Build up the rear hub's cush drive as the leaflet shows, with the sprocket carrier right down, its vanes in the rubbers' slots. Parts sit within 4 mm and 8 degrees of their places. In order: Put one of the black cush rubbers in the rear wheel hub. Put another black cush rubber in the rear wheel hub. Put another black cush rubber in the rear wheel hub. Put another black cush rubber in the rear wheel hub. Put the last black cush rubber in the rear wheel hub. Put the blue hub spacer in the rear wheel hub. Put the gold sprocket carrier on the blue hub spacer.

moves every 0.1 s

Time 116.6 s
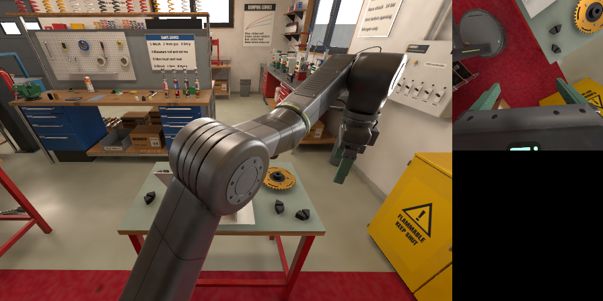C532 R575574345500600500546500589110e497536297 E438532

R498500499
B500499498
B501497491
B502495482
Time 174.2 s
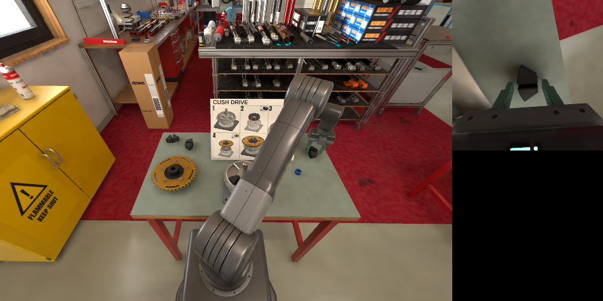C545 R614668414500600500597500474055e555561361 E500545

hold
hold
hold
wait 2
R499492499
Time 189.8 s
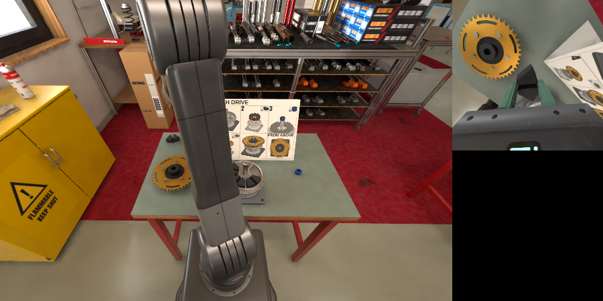C545 R474629391500600500563500578039e486514320 E500545

R534492484500484500500
R534492484500483499500
R534493485500483499500
R534493485500484500500
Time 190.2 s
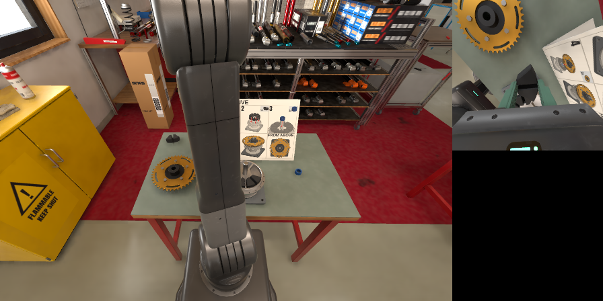C545 R489626384499600500541500591039e493511312 E500545

R536494486500484500500
R539495488500484499500
R542497490500484499500
R543499491500484499500
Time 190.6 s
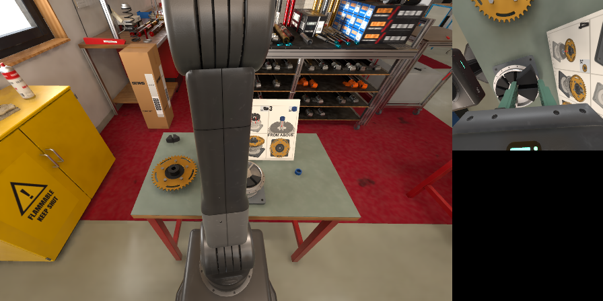C545 R507625379499600500517500598039e498510307 E500545

R542507492500485499500
R537515493500486500500
R523523496500491500500
R509527498500497499500
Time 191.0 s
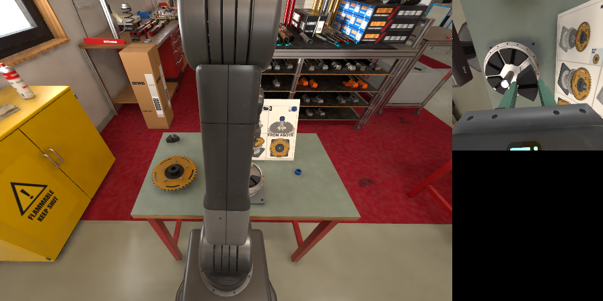C545 R520633377499600500501500600039e501511311 E500545

R501523499
R499516500
R499508499
hold
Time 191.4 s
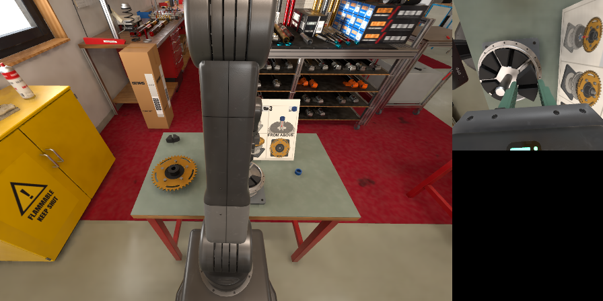C545 R520639377500600500501500600039e501512317 E500545

hold
R500499500
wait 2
R499500500
hold
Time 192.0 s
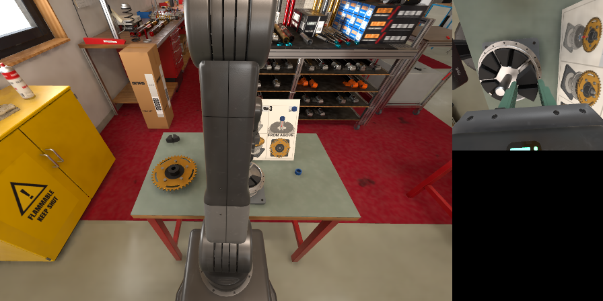C545 R520639377500600500501500600039e501512317 E500545

hold
hold
R501504499
R501509498
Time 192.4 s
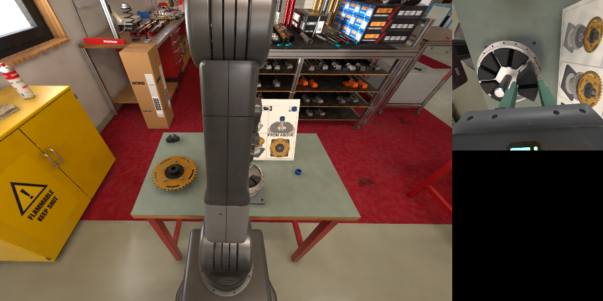C545 R520640377500600500501500600039e501512318 E500545

R501511499
R500510499
R500506499
hold
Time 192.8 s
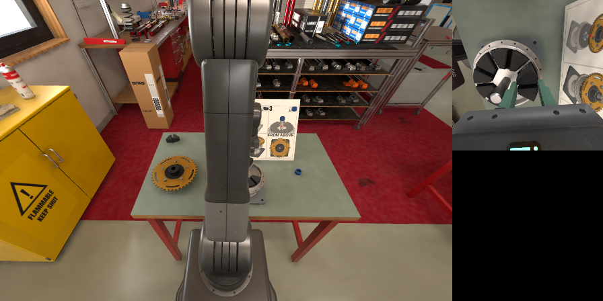C545 R520644377500600500501500600039e502514321 E500545

hold
R500502499
R499505499500499500500
R499507499
R500507499
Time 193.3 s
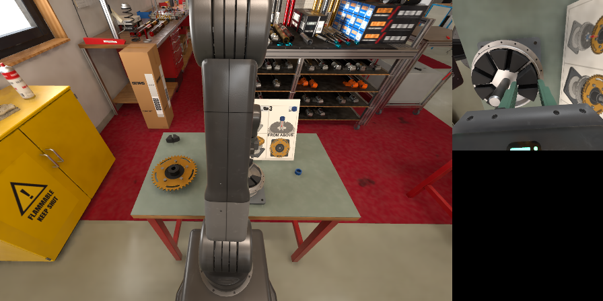C545 R520645377500600500500500600039e502514322 E500545

R500508499
R500510499
R500507498
R500506498
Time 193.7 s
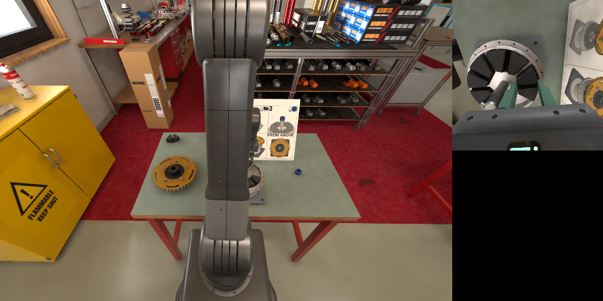C545 R520649377500600500500500600039e502515325 E500545

hold
hold
R500500499500500500514
R500499499500500500506
hold
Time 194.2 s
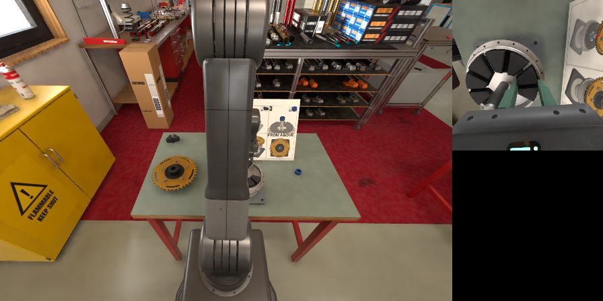C545 R520649377500600501500499600045e502515326 E500545

hold
R500498496
hold
R500497500
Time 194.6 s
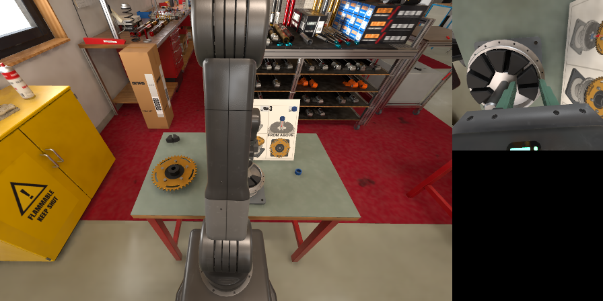C545 R520649377500600500500500600044e502515325 E500545

R500495500
R500490499
R500484499
R500477501
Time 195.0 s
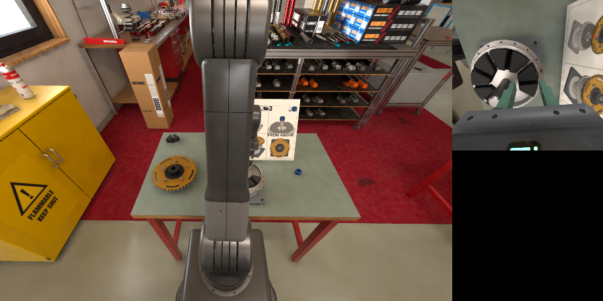C545 R520644377500600500500500600045e502514321 E500545

R500472501
R500468500
R500469500
R500481499
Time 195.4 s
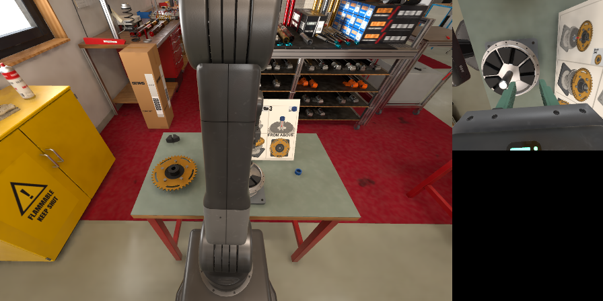C545 R520631377500600501500499600045e501511311 E500545

hold
hold
hold
R496500501500503500500
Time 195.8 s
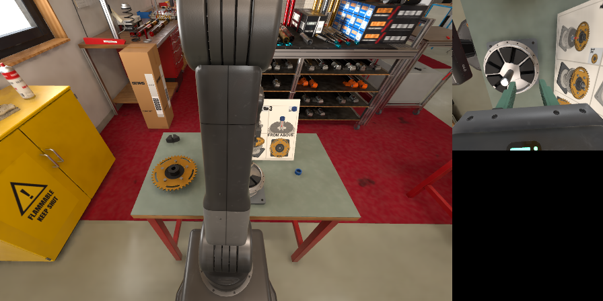C545 R520630377500600500500500600045e501510310 E500545

R491500502500505500500
R487500504500508500500
R485500505500511500503
R480501507500513500500
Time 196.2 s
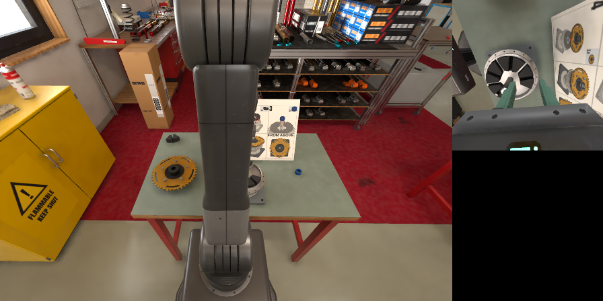C545 R515630379500600500512500599045e500511311 E500545

R476501508500515501504
R474501509500517501500
R473500509500518500500
R472501509500518500500
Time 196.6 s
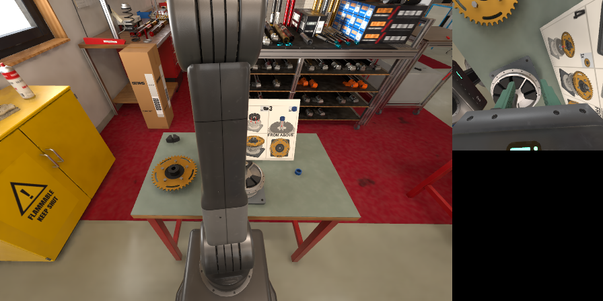C545 R504631383500600500537500593049e497511313 E500545

R473501509500518500503
R473500509500518501500
R473500508500518501500
R473501508500518500500
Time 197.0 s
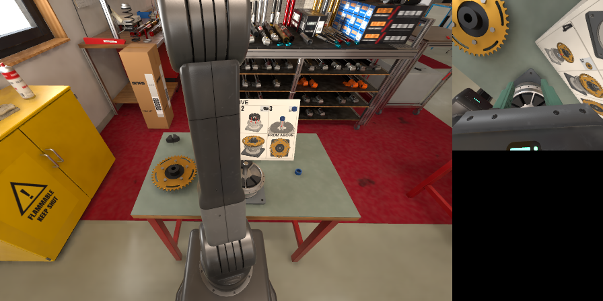C545 R491631387500600500561500579052e493512317 E500545

R473501508501518500503
R473501509501518501500
R473500510500518501500
R474501509500518500500
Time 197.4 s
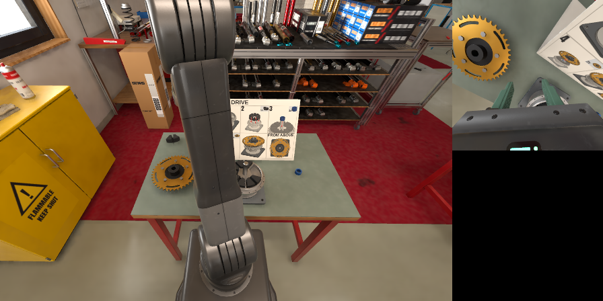C545 R479631391500600500581500559055e488514320 E500545

R474501509500518500500
R473501509500518501500
R473501509500518501504
R474501510500518500500
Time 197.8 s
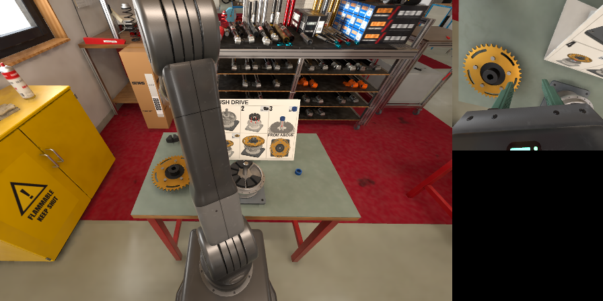C545 R467632396500600500594500534055e483516324 E500545

R475502510500518500505
R477503511500518501500
R478504512501518501500
R480504514501518500500
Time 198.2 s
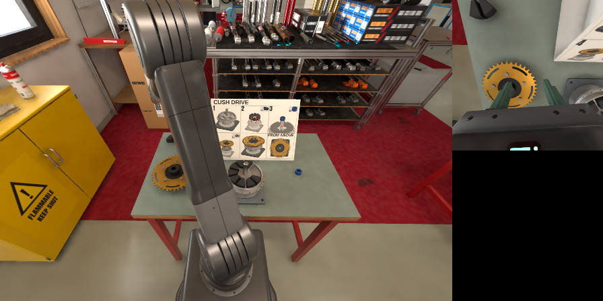C545 R456634401500600500600500506060e477520330 E500545

R481505514500518500500
R482506515500518501500
R483506516500518501500
R484506517500518500500
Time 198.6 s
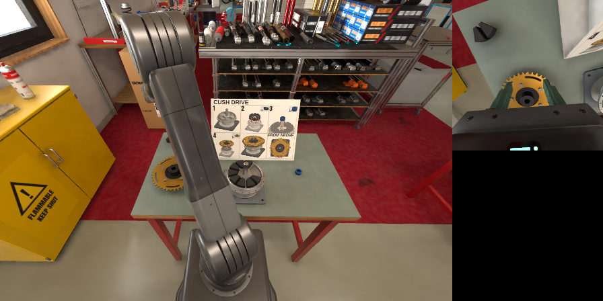C545 R448637408500600500598500478060e471525336 E500545

R485507518500518500500
R486508518501517500500
R487508518501517500503
R487508518500518501500
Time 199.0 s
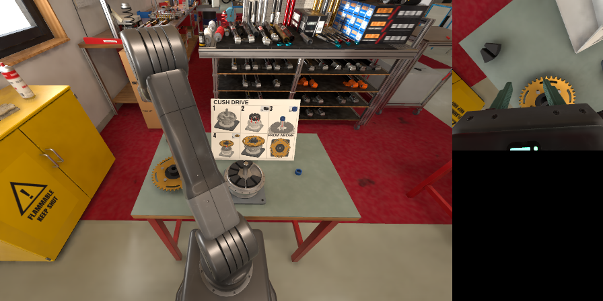C545 R441640416501600500588499452060e466531343 E500545

R487508519500518501500
R488508519501518500500
R487508519501518500500
R487509519500518500500
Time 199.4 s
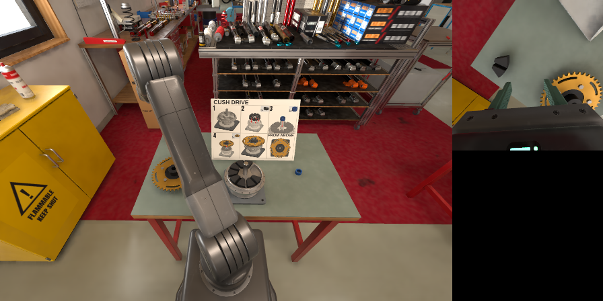C545 R435644425500600500571500430063e462538350 E500545

R488509519500518500500
R488509519501518501500
R488509519501518501500
R488511519500517500500
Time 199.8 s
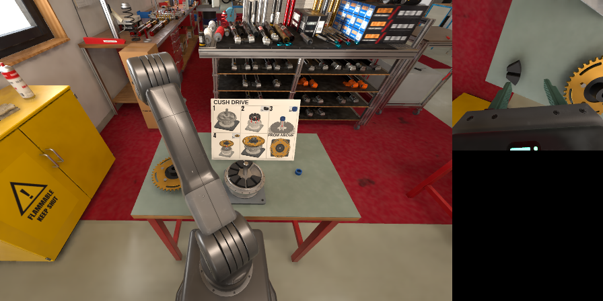C545 R429649434500600500548500412063e457547357 E500545

R489512517500516500500
R491514514501513500500
R493515510501510500500
R497515505
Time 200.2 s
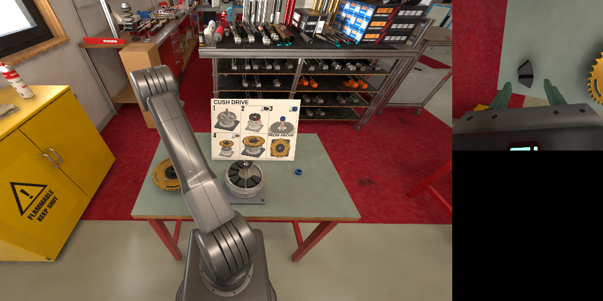C545 R424655441501600500529500404063e453556363 E500545

R500513501500501501500
R501508499
R501502499
hold
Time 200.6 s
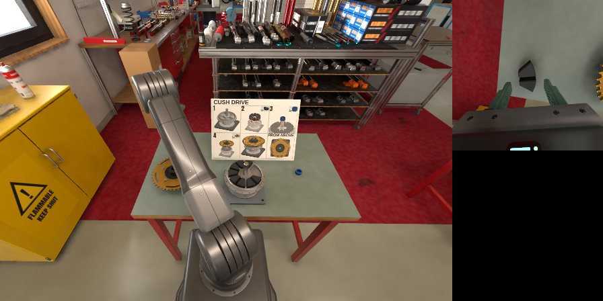C545 R424660441500600500528500404063e453559364 E500545

hold
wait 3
R502498498
hold
hold
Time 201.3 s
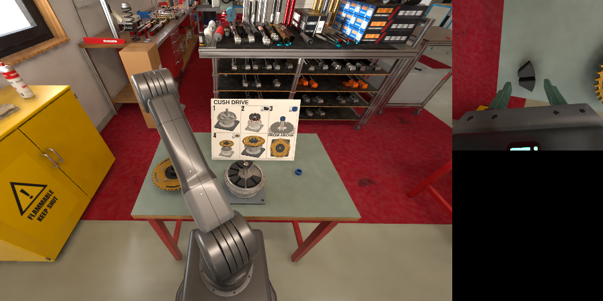C545 R424659441500600500528500404063e453558364 E500545

hold
R501505500500500500497
R501511500500500500493
R501515500
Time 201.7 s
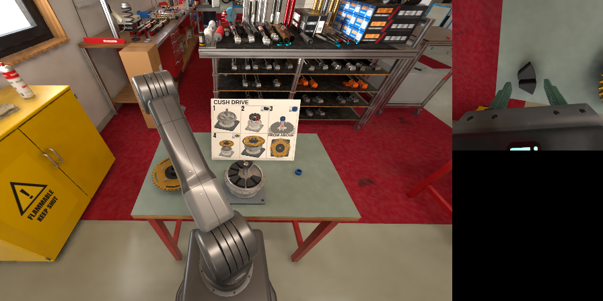C545 R424663441500600500528500404061e453560364 E500545

R501514500500501500492
R501512500
R501508499501500500500
R501503499
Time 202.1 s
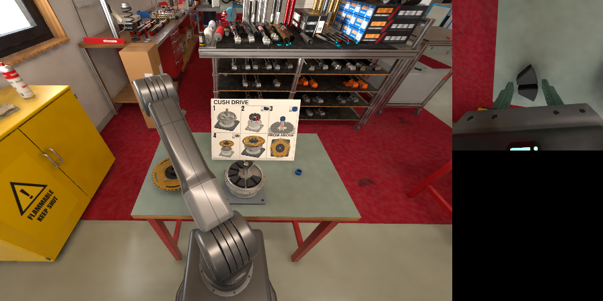C545 R425668441500600500528500404055e452562366 E500545

hold
hold
R501499499500500500475
hold
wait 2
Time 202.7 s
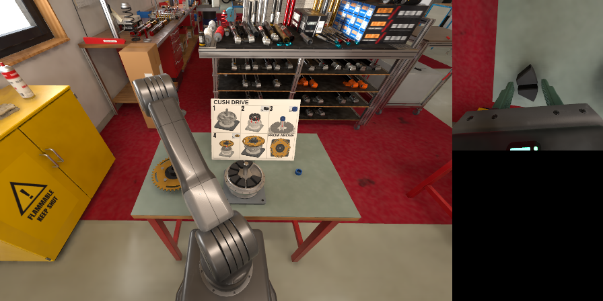C545 R425668441500600500528500404042e452562366 E500545

hold
hold
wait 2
R501492499
R501485499
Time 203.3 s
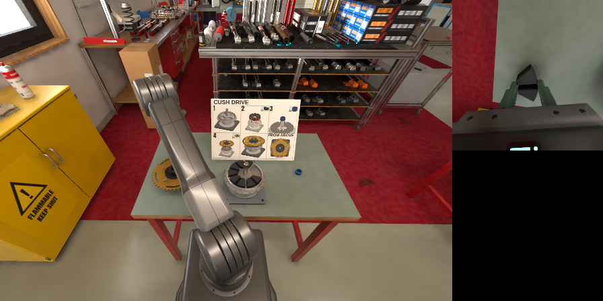C545 R425667441501600500528500404039e452562365 E500545

R501477499
R503471496500498500500
R510468488500494500500
R518469478500490500500
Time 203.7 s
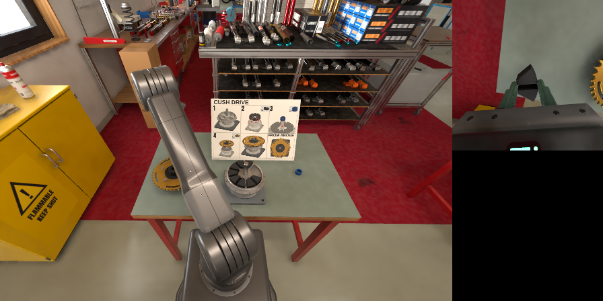C545 R426655439500600500532500405039e455554361 E500545

R523474472500487500500
R526479469499485500500
R527482467499484500500
R527482467500484500500
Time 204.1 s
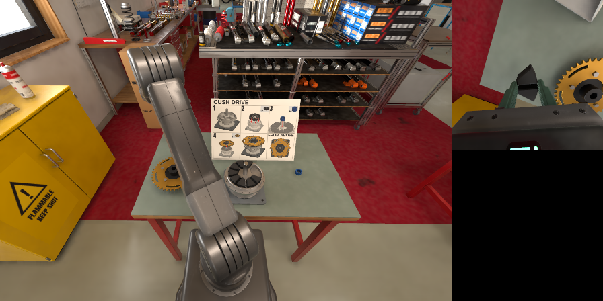C545 R437646426500600500552500415039e463539351 E500545

R527481467500484500500
R527481467499484500500
R527482468499484499500
R528482468500484499500
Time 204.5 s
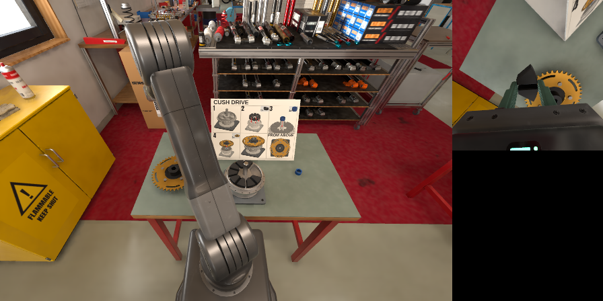C545 R449638412500600500572500430039e471527339 E500545

R528483467500484500500
R528484467500484500500
R531485470499484500500
R534487474499484499500
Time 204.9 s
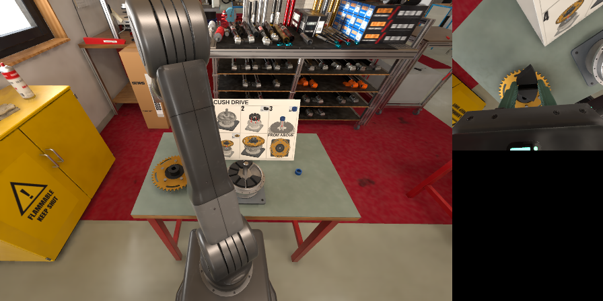C545 R462631398500600500587501450039e480517326 E500545

R538489476500484499500
R540490477500484500500
R541491478500484500500
R541492478500484499500
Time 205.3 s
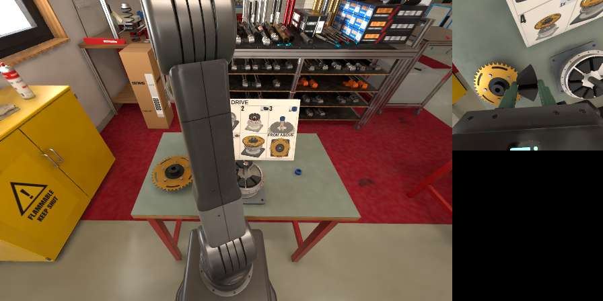C545 R479627388499600501596501474039e490512315 E500545

R541492478500484499500
R541492479499484500500
R542493480499484500500
R544494480500485499500
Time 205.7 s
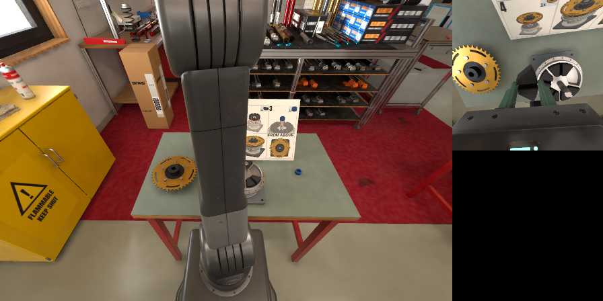C545 R497624379499600500600501499039e496510305 E500545

R546496482500486499500
R548498484500487499500
R549499486500488499500
R547501487500489499500
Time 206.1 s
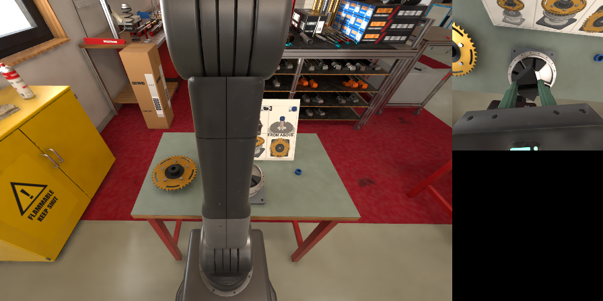C545 R518623372499600500598501519039e501509300 E500545

R540512489500490499500
R531523492500492499500
R517528496
R506529499
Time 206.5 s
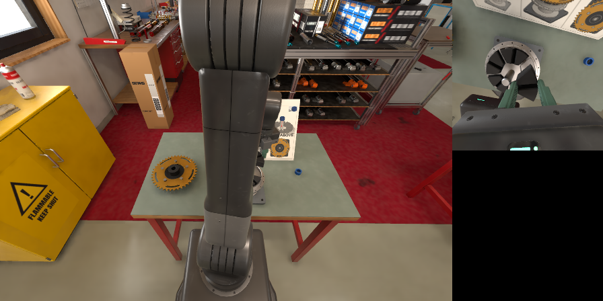C545 R531631368499600500595501530039e504510306 E500545

R501523500
R500516500
R499508500
hold
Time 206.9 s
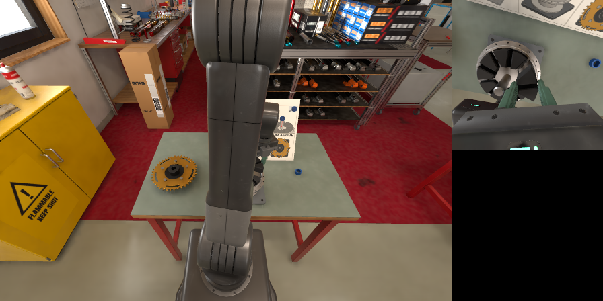C545 R532639368500600500595500530039e505511313 E500545

hold
R500499499
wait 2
R499500500
hold
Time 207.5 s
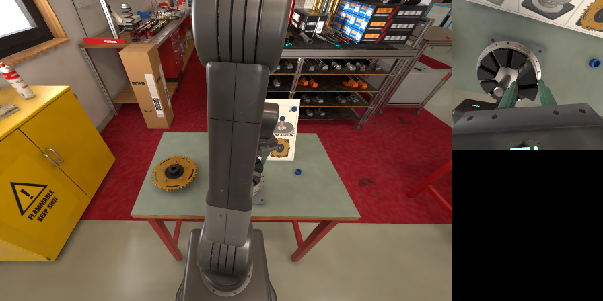C545 R531639368500600500595500530039e505511313 E500545

hold
hold
R498504499
R497508498500499500500
R498510499
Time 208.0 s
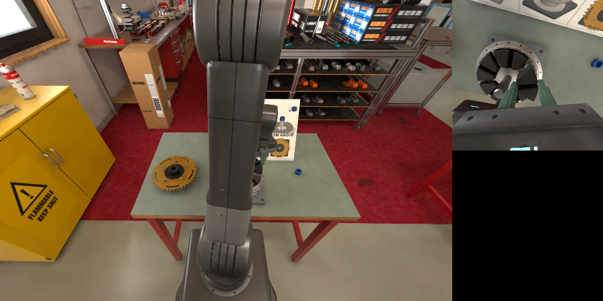C545 R531641368500600500595500531039e505512314 E500545

R499509499
R500505499
hold
hold
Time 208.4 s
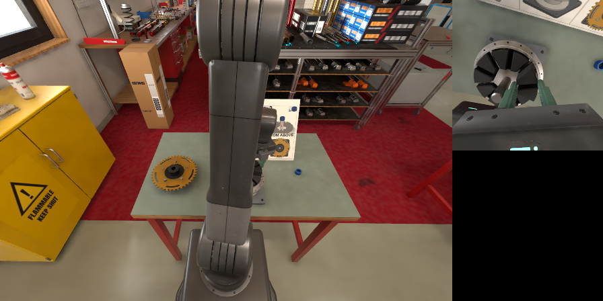C545 R531643368500600500595500531039e505512317 E500545

hold
R500503500
R500506500500501500500
R500507500
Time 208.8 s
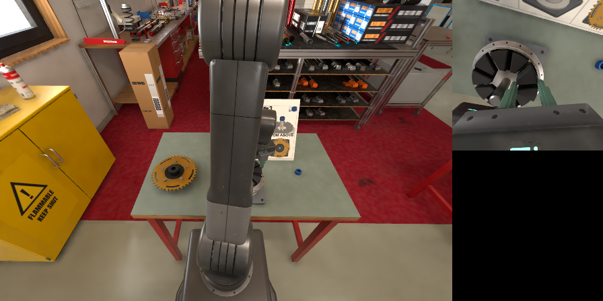C545 R531645368500600500595500530039e506513318 E500545

R500506499
R499507499
R499506499
R499506499
